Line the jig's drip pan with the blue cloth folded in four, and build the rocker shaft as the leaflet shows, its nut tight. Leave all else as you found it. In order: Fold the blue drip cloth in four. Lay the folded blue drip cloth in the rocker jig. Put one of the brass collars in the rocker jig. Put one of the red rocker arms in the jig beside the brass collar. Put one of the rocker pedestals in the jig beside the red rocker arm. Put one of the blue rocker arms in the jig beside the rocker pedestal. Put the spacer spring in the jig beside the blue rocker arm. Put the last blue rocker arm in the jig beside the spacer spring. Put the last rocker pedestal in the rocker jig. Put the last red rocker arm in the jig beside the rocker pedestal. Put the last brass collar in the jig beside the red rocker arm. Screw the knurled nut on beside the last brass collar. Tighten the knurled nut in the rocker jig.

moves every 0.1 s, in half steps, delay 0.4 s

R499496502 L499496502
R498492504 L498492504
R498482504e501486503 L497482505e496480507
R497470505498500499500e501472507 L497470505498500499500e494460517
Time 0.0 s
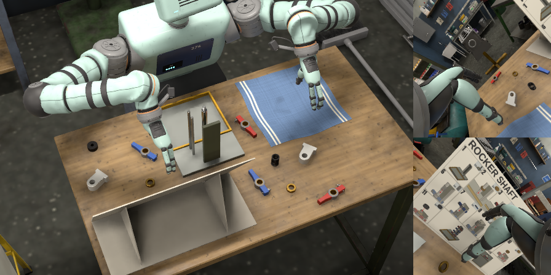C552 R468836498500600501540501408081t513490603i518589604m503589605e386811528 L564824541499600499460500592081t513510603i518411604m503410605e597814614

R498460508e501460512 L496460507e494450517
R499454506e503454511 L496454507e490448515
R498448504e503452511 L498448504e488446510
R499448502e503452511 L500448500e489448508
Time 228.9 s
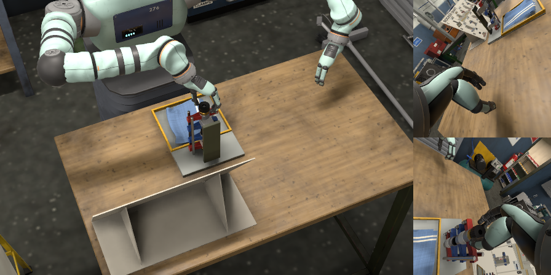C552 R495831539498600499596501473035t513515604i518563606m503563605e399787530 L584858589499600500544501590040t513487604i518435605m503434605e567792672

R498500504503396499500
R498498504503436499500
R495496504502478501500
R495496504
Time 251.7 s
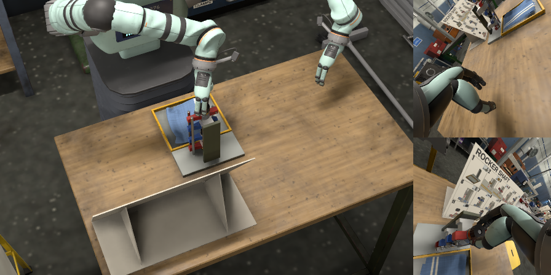C552 R494833537500600501483501401028t512516605i518557606m503556605e427763554 L585859589498600500545501590040t513487604i518435605m503434605e567792671

R497498501501390498500t501502501
R496498500501390498500m500501501
R495498502503390499500t501501500
R495498502503388499500
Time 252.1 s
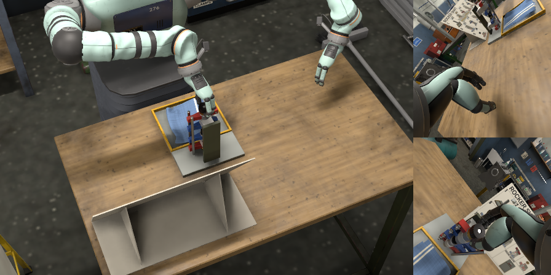C552 R494833538498600501561502421034t511514604i517562606m503560605e408776537 L584858589499600500545500590040t513487604i518435605m503434605e567792672

R497498501501388498500
R499498502501390498500
R498498504503388499500
R496498503503396499500
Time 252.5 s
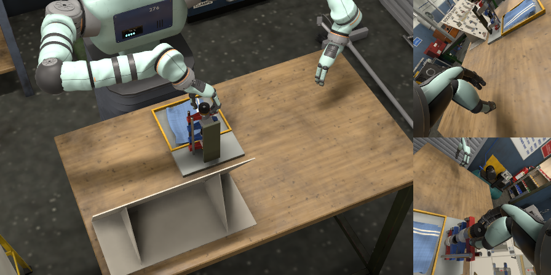C552 R494833538497600500600503492034t512516605i517562606m503562605e398793529 L584858589499600500544500590040t513487604i518435605m503434605e567792672

R496498503501434498500
Rt500501500
hold
hold
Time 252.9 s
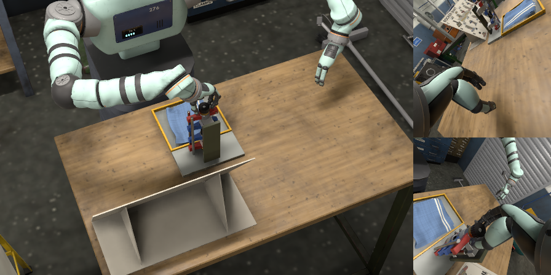C552 R494833539498600499572502569034t513516604i517563606m503562606e408805529 L584858589499600500544500590040t513487604i518435605m503434605e567792672

R496496503502502501500t500502500i500496500m500496500
R498496504502506501500t500505500i500494500m500494500
R500498504500516500500i500494500
R498498504498532499500t500504500i500495500m500495500
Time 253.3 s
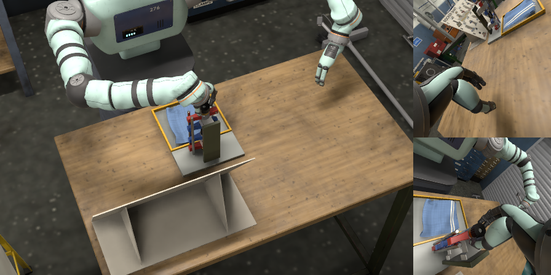C552 R494833539499600499550501587034t513516604i517563606m503562606e414806530 L585858589499600500545500590040t513487604i518435605m503434605e567792672

R496498503500566500500t500508499i500495499m500497499
R499498502500596500500t502522493i500487495m501493496
R497498501498610499500t504534486i499479492m501489495
R497498501498614499500i499481492
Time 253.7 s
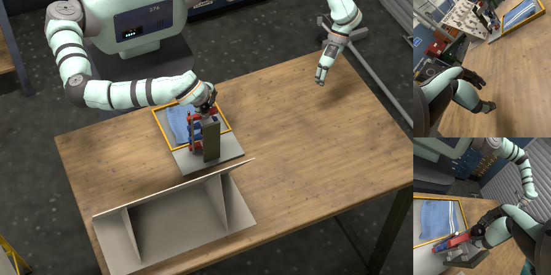C552 R494833539499600500555501583027t513518605i518558606m503558606e413806530 L585858589498600500544500590040t513487604i518435605m503434605e567792672

R498496499500614500500t504533486i499479492m500487495
R498498499501614498500t504531487i499479492
R498498499498612499500t504529489i498481493m500487496
R498496499497614501500t504526490i497484494m501488496
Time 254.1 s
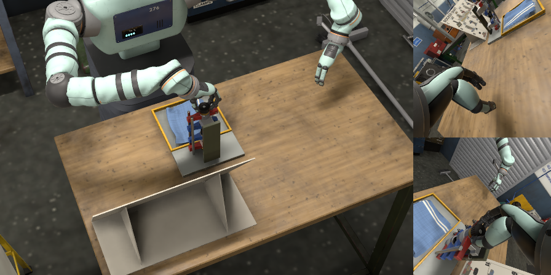C552 R494833539497600500594502533023t512521604i518556605m504557605e401801528 L584858589498600500544500590040t513487604i518435605m503434605e567792672

R498496499497614501500t504523492i498485495m501489497
R496498498497614501500t504521493i499487496m501491497
R494498499497616501500t504520494i499488496
R493496501496616503500t503519494m500492497
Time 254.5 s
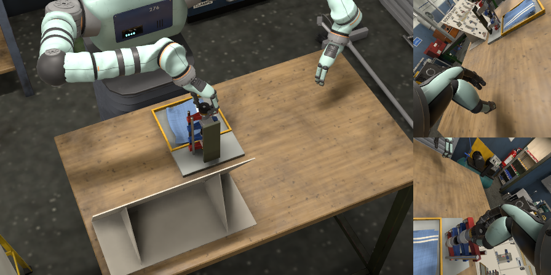C552 R494833539498600502587503450023t512521604i519555605m503558605e401783532 L585858590498600500544500590040t513487604i518435605m503434605e567792672

R495496502498614504500t501518495i498488497
R495496502499606502500t500517495m500493498
R495494502497566501500t500519494i499487496
Rm500492497
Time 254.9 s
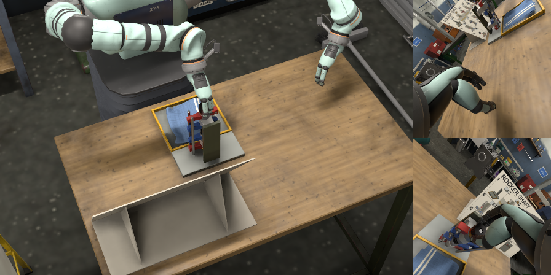C552 R494833538500600503518503402023t514521604i519556605m504557605e419767547 L585858589499600500545500590040t513487604i518435605m503434605e567792672

hold
Rt500520494i499487496
R496496503500496500500t500516496i499490497m501494498
R496496503500480500500t500505499i499497499m500498499
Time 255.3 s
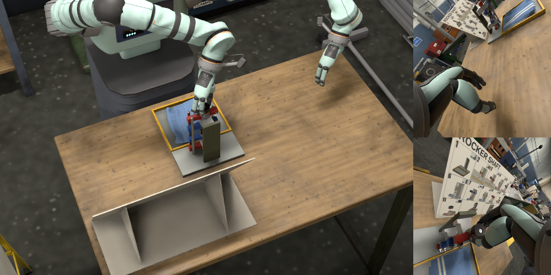C552 R493833538501600502448502414024t515521604i518556606m503557605e435763562 L585859589498600500545500590040t513487604i518435605m503434605e567792672

R495496502500460500500t500499500i500501500m500501500
R495496502500432500500t500499500i500501500m500501500
R496496503500408500500t499498500i500502500m500502500
R497498501501400498500t499498500i500502500m500503500
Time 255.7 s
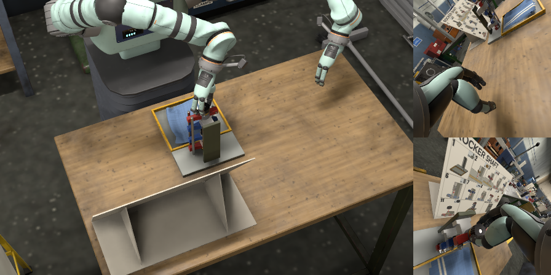C552 R493833538500600501448501415023t515520604i518556605m503557605e436763562 L585858589498600500545500590040t513487604i518435605m503434605e567792672

R499498502503398499500t499496500i500503500m500505500
R498498504503396499500t499497500
R498496504501398498500t499499500
R496496503501398498500t499500500
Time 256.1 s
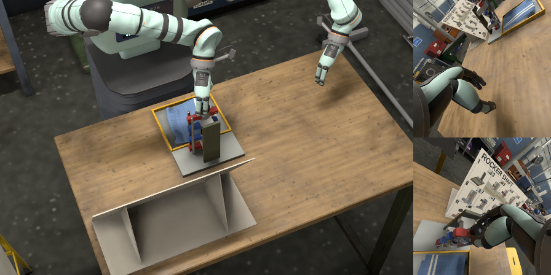C552 R494833538499600501494501400028t516518604i518559606m503558605e425763553 L585858590498600500545501590040t513487604i518435605m503434605e567792672

R496498500501398498500t498501500
R496498500501398498500m501500500
R496496500501398498500i499500500
R496496498502398496500
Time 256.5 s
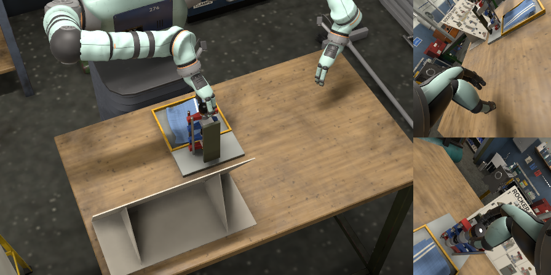C552 R494833538498600502565502424035t515515604i518562606m503563605e408775537 L584858589498600500544500590040t513487604i518435605m503434605e567792672

R498498499504398497500
R497498501503396499500
R497498501501396498500
R498498504503398499500
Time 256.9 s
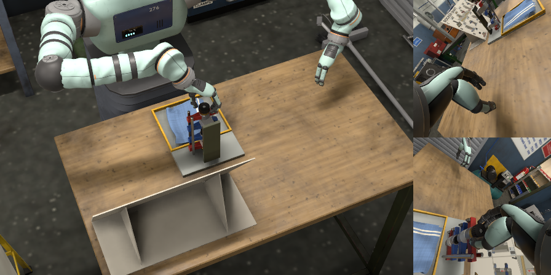C552 R494833539497600500600503492034t513516604i518562606m503563605e398791529 L584858589499600500544500590040t513487604i518435605m503434605e567792672

R498498504502406501500
R498498504500440500500
R496496503500478500500
R495496502
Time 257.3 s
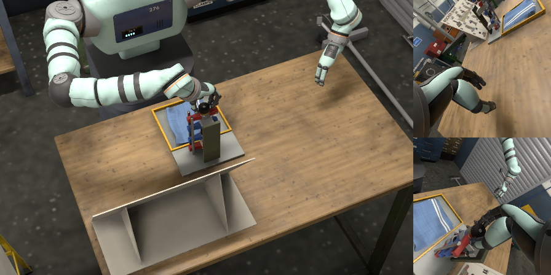C552 R494833539499600499577501564034t513516604i517562606m504563605e406804528 L584858589499600500544500590040t513487604i518435605m503434605e567792672

hold
R497498501
hold
R499498502
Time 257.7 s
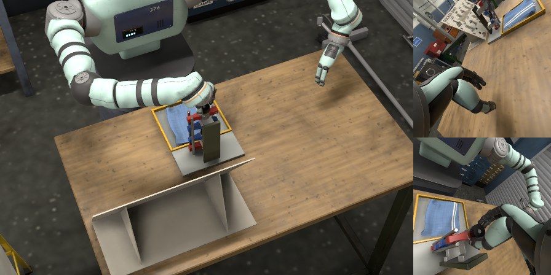C552 R494833540499600500540500591034t513516605i517562606m504563605e417805531 L585859589498600500545500590040t513487604i518435605m503434605e567792672

R497498501
R497498501
hold
hold
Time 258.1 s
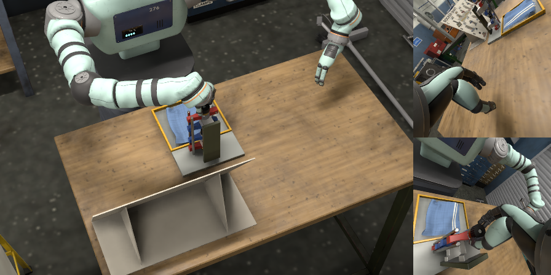C552 R494833540499600500540501591034t513516605i517562606m504563605e418805532 L584858589499600500544500590040t513487604i518435605m503434605e567792672

R495496502499502497500t500503500i500496500m500497500
R493496501497506496500t500505500i500494500m500495500
R494496499499516497500t500505500i500494500m500495500
R496496500500532500500t500502500i500495500m500495500
R497498501500566500500t500506499i500494498m500498499
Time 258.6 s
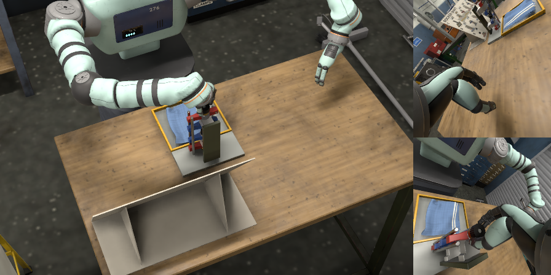C552 R494833540499600500541501591034t513516605i517562606m504563605e418805532 L585858589498600500544500590040t513487604i518435605m503434605e567792672

R497498501500598500500t502520494i499485495m500493497
R496498498501610498500t504533487i499477491m500489496
R498496499501614498500t504535484i499476490m500488495
R498496499501614498500t504535484i499474489m500487495
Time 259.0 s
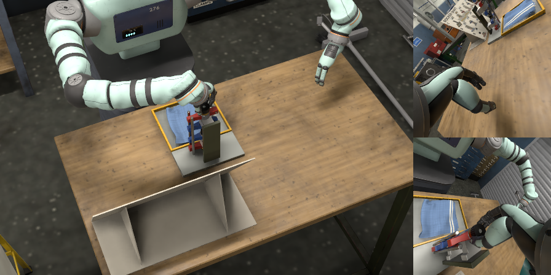C552 R494833539499600499558501581027t513518605i518558606m504558606e413805530 L585858589498600500544501590040t513487604i518435605m503434605e567792672

R498496499501612498500t503534485
R496496498501614498500t503531487i498477491m501488496
R496496498500614500500t503528489i498479492m501490496
R496496498498614499500t502525491i499481494m501491497
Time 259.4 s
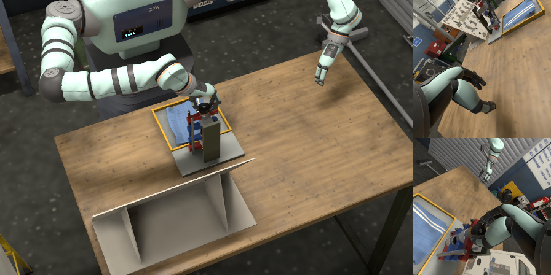C552 R494833539498600500599502511023t513522604i518556605m503558605e399798528 L584858590498600500544501590040t513487604i518435605m503434605e567792672

R495496497498614499500t501523492i502482494m501493497
R495496497499614502500t500521493i501484495m500493498
R495496497499616502500t500520494i500485495m500494498
R494496499497614501500t499519494
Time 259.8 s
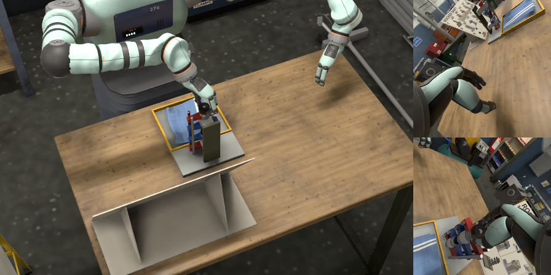C552 R494833538499600502573502432023t514521604i516557605m503557605e403780534 L585859590498600500544500590040t513487604i518435605m503434605e567792672

R494496499497606501500
R496494500498566499500t499519494i499487496
R495494502t500520494
R493494501500502500500
